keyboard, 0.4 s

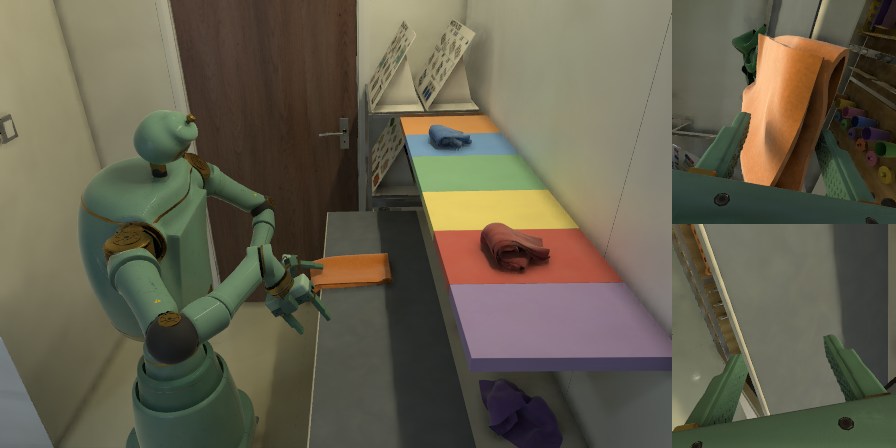R -83 797 941, 53 85 -1, 85 -53 -2, 70. L -87 913 1304, 98 17 5, -17 99 -1, 59. Base. Camera 1767, -2 49 87, 100 3 0

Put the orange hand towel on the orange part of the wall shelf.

L> a1 r3 x13
